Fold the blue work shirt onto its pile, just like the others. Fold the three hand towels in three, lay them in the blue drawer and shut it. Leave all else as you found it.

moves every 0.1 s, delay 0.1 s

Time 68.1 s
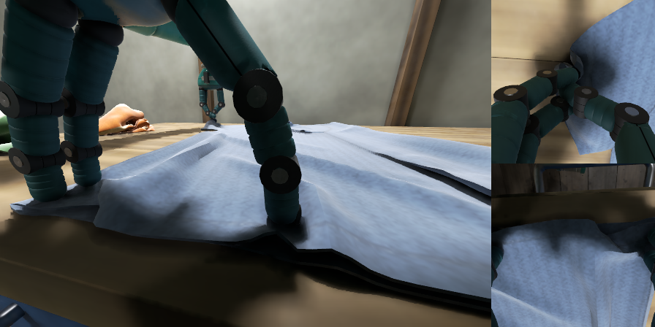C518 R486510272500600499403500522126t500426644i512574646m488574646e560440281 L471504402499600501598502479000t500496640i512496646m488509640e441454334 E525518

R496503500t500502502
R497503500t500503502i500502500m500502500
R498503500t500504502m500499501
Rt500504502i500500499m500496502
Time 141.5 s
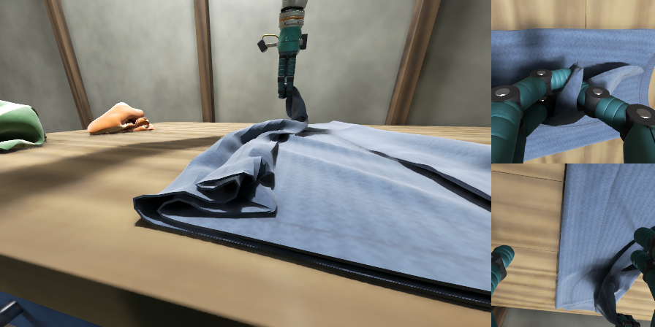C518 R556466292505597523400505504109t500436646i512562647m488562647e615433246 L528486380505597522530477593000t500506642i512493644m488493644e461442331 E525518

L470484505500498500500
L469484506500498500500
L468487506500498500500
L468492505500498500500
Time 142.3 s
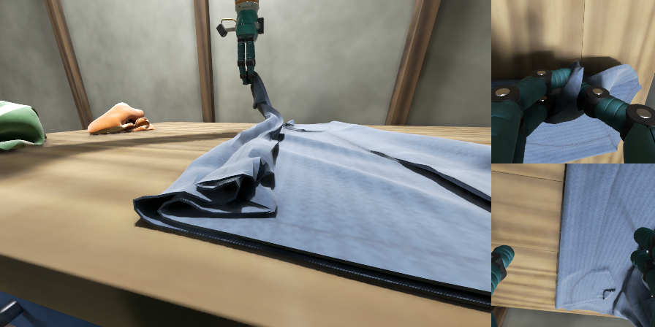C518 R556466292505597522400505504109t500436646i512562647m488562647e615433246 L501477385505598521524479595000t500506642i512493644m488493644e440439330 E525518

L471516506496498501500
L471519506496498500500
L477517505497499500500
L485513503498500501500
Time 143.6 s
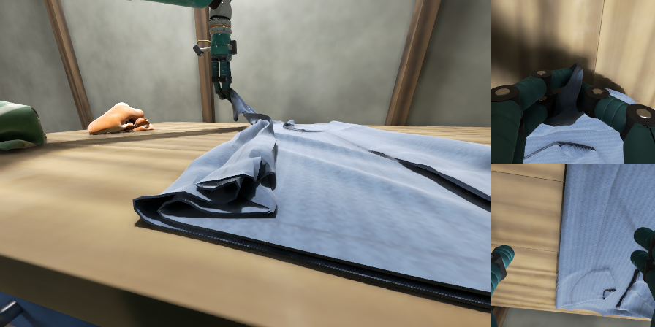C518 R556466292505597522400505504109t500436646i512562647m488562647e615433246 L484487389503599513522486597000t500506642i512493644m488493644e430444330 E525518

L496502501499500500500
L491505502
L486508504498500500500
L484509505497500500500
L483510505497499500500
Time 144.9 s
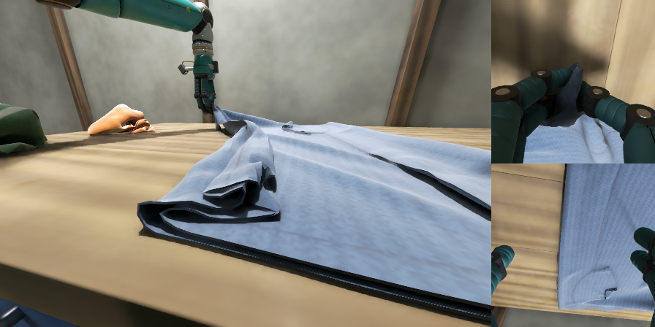C518 R556467292505597522400505504109t500436646i512562647m488562647e615434246 L469498392502600505521494598000t500506642i512493644m488493644e424449330 E525518

hold
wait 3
L505494501501500500500
L511488501502500500500
L517483501504500499500
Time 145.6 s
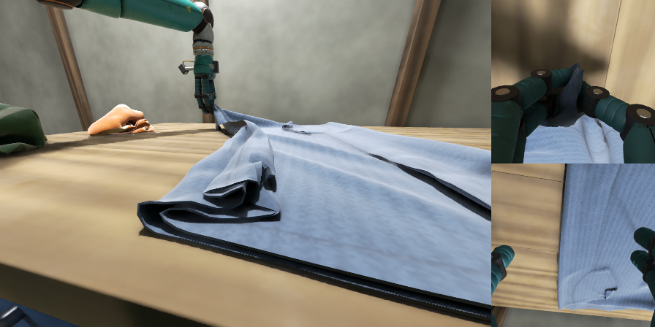C518 R556467292505597522400505504109t500436646i512562647m488562647e615434246 L470497392502600506521494597000t500506642i512493644m488493644e425448330 E525518

L521480501505501499500
L523480500505501499500
L524482499505500499500
L526483498505500499500
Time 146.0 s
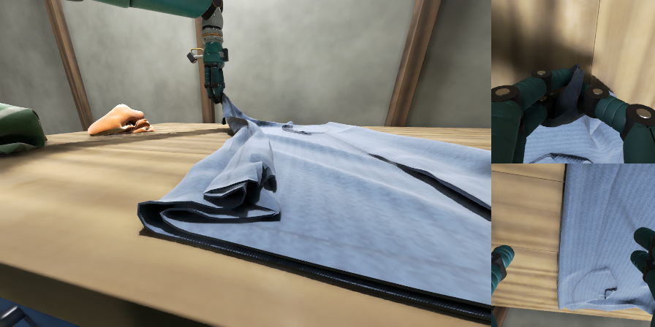C518 R556467292505597522400505504109t500436646i512562647m488562647e615434246 L479489393503599512522487597000t500506642i512493644m488493644e429445330 E525518

L528483497505500499500
L528485495505500499500
L528487495505500499500
L529490495504500499500
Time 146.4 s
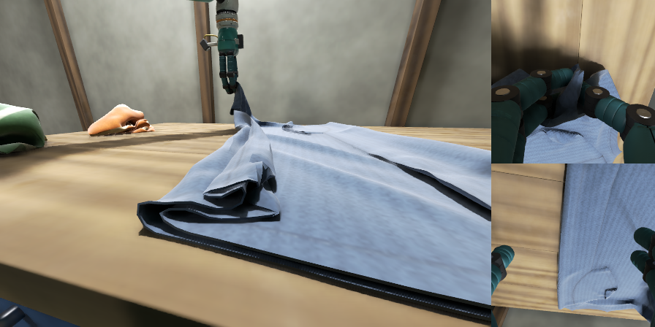C518 R556467292505597522400505504109t500436646i512562647m488562647e615434246 L491482392504598520522480595000t500506642i512493644m488493644e435442331 E525518

L529494495504500499500
L530499494503500500500
L531502493502500501500e523496500
L531504493502499502500
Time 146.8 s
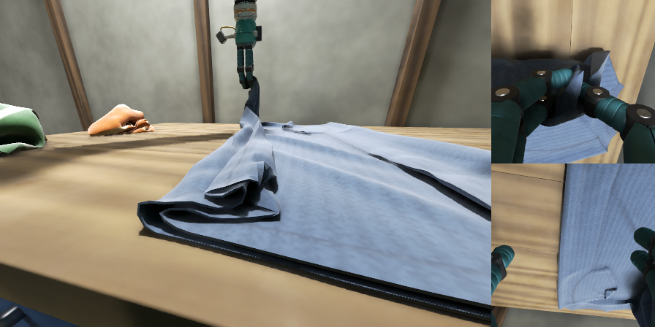C518 R556467292505597522400505504109t500436646i512562647m488562647e615434246 L502479390505597525522474594000t500506642i512493644m488493644e443441331 E525518

L532504493502499502500
L530506493502500502500
L529508494502500502500
L528510494
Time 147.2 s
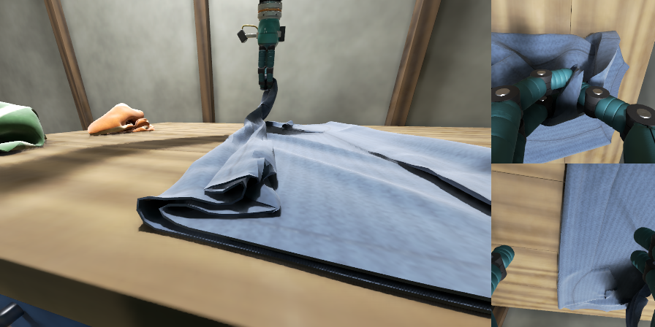C518 R556467292505597522400505504109t500436646i512562647m488562647e615434246 L518481386502596528522472594000t500506642i512493644m488493644e454440331 E525518

L527514494500500502500
L524518495500500503500
L523521495
L522523494500499502500
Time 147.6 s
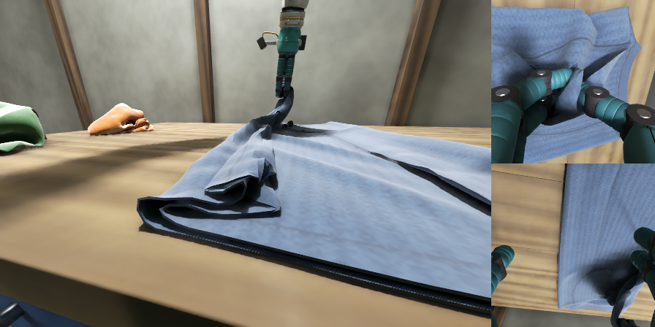C518 R556467292505597522400505504109t500436646i512562647m488562647e615434246 L529486383499596529523472593000t500506642i512493644m488493644e466442330 E525518

L521524494500499502500
L519525495499500502500
L516525496
L512521497499500501500
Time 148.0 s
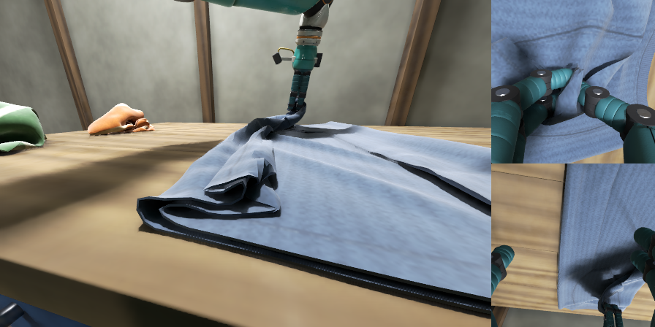C518 R556467292505597522400505504109t500436646i512562647m488562647e615434246 L538497381495596528523474594000t500506642i512493644m488493644e476448328 E525518

L508514498
L504507499
L501502500
hold
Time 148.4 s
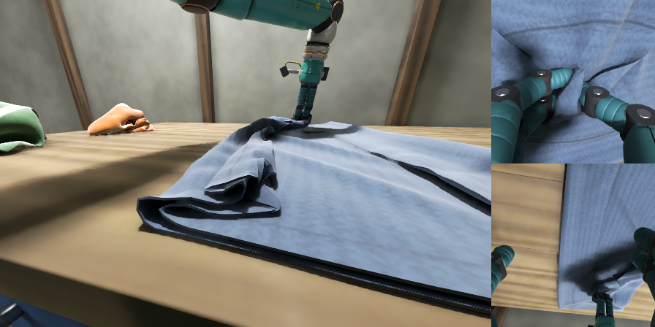C518 R556467292505597522400505504109t500436646i512562647m488562647e615434246 L542504380494596527523475594000t500506642i512493644m488493644e481451327 E525518

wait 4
Lt500480488i500517492m500516492
Lt500494496i500504497m500504497
Lt500512502i500490501m500489501
Lt500518503i500484502m500484502
Lt500520504i500483503m500483503
Lt500511502i500490502m500490502
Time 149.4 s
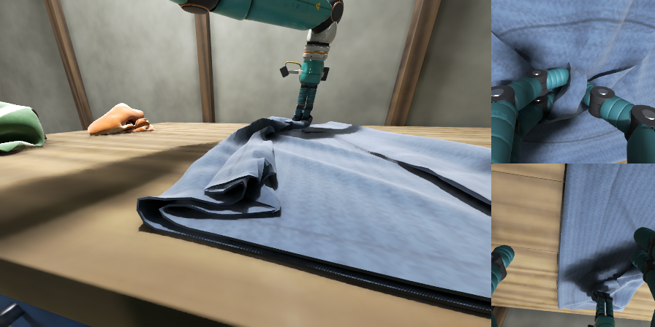C518 R556467292505597522400505504109t500436646i512562647m488562647e615434246 L542504380495596527523475594011t500514643i512486645m488486645e481451327 E525518

Lm500497501
Li500500499
Lt500508500i500492500m500492500
Lt500514500i500485500m500485500
Lt500513500
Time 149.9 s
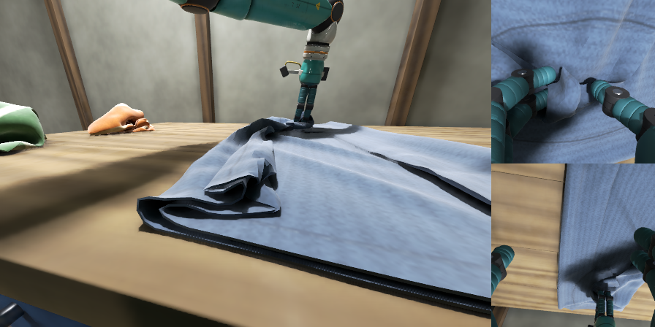C518 R556467292505597522400505504109t500436646i512562647m488562647e615434246 L542504380495596527523475594034t500526646i512476647m488476647e481451327 E525518

hold
hold
Li500499500
L500499500t500508500i500493500m500492500
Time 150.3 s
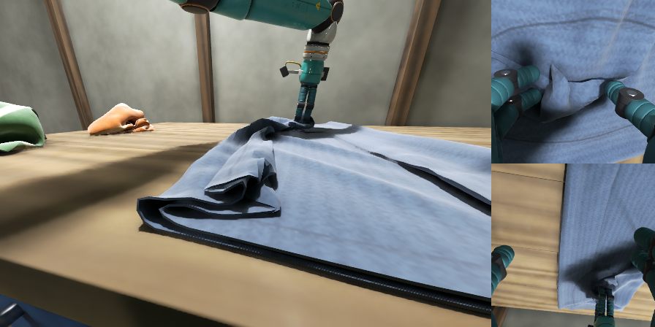C518 R556467292505597522400505504109t500436646i512562647m488562647e615434246 L542504380495596527523475594059t500539645i512462647m488462647e481451327 E525518

L500498500t500515500i500485500m500485500
L500496500t500507500i500493500m500493500
L500495500t500510500i500489500m500489500
L500492500t500510500i500490500m500490500
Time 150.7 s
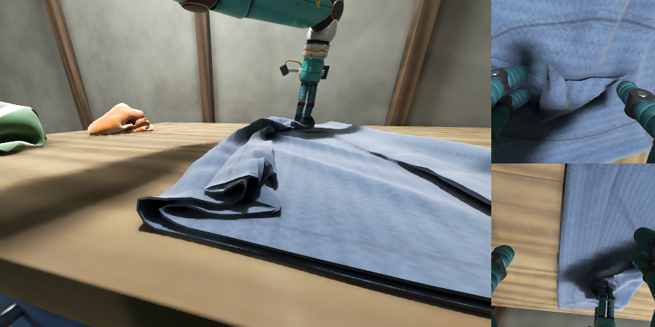C518 R556467292505597522400505504109t500436646i512562647m488562647e615434246 L542502380495596527523475594080t500549646i512452647m488452647e481451327 E525518

L500489500
L501485500
L503481500500500501500i500498499m500498499
L504477498
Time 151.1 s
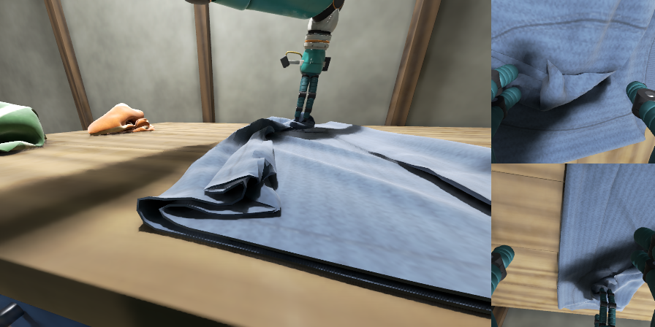C518 R556467292505597522400505504109t500436646i512562647m488562647e615434246 L542497380494596527523475594099t500559646i512443647m488443647e481449326 E525518

L504474496
L502474495
L501475494
L500482495
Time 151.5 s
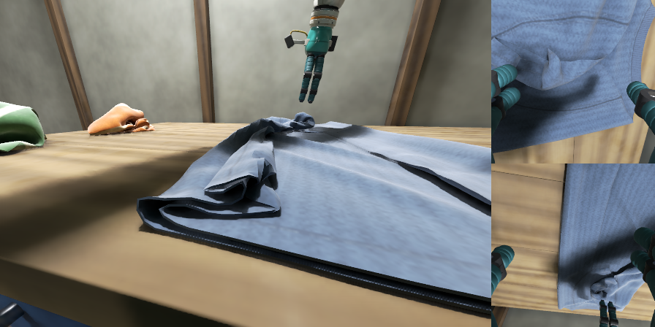C518 R556467292505597522400505504109t500436646i512562647m488562647e615434246 L544486378494596527523475594100t500559646i512442646m488442646e485444323 E525518

hold
L499499500
hold
L500500500
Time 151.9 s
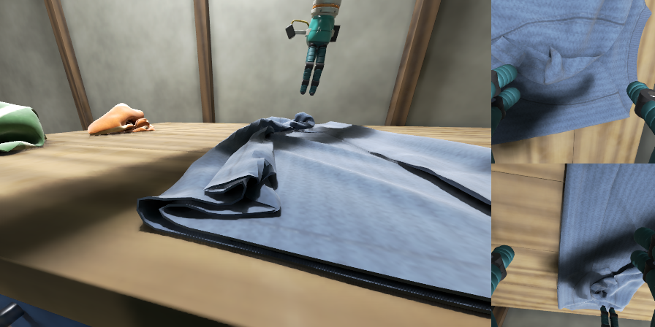C518 R556467292505597522400505504109t500436646i512562647m488562647e615434246 L543482377494596527523475594100t500559646i512442646m488442646e486441322 E525518

L498501501500500499500t500497500i500501500m500501500
L493502504499500498500t500488501i500508501m500508501
L486504507499500497500t500496500i500504500m500504500
L482506509499500496500t500491499i500511500m500511500
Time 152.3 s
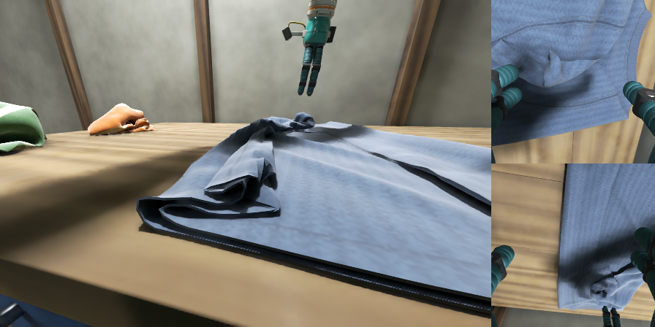C518 R556467292505597522400505504109t500436646i512562647m488562647e615434246 L542483378496596526523475594090t500553646i512446647m488446647e483441323 E525518

L481508509498500496500t500494499i500511500m500511500
L482510508498501496500i500512500m500512500
L483512507499501495500t500495500i500512500m500512500
L485512506499500495500t500494500i500512500m500512500
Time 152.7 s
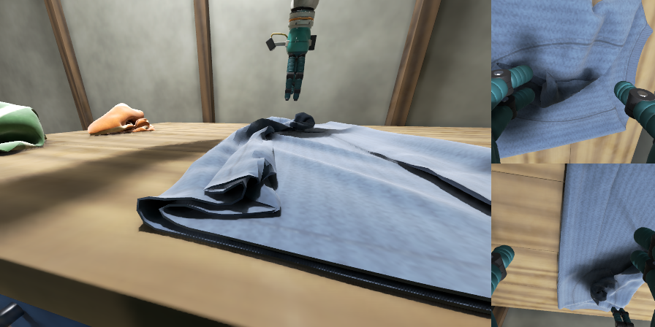C518 R556467292505597522400505504109t500436646i512562647m488562647e615434246 L534487382502597524522476595072t500547645i512458647m488458647e472443328 E525518

L486514504499500497500t500493500i500512500m500512500
L487517503t500492500i500512500m500512500
L489519502t500488500i500512500m500512500
L492520501t500488500i500512500m500512500
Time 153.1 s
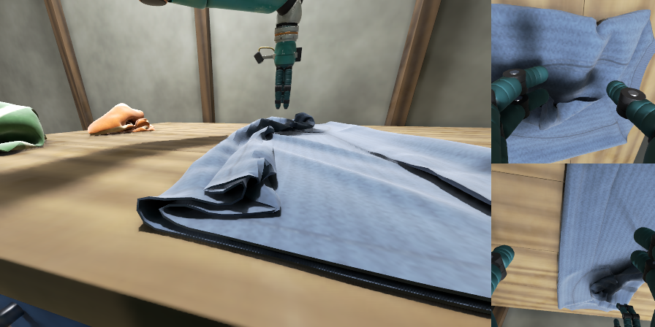C518 R556467292505597522400505504109t500436646i512562647m488562647e615434246 L528494384506597524521476595050t500538645i512471647m488471647e462446332 E525518

L500520499t500488500i500512500m500512500
L509518497t500488500i500506500m500506500
L515513496t500488500i500506500m500506500
L518506497t500497499i500503499m500503499
